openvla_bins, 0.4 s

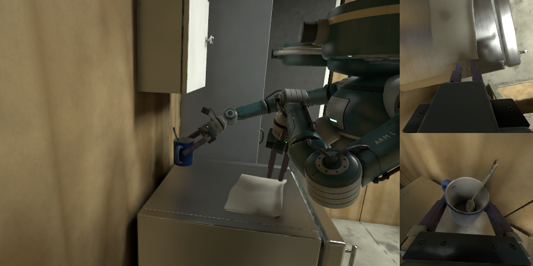R -67 61 1000, -82 55 -16, -33 -24 91, 77. L 212 118 729, -1 83 56, 93 21 -29, 20. Camera 422, 4 -97 -24

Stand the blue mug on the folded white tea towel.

137 129 124 128 124 127 122 128 128 128 128 128 128 62
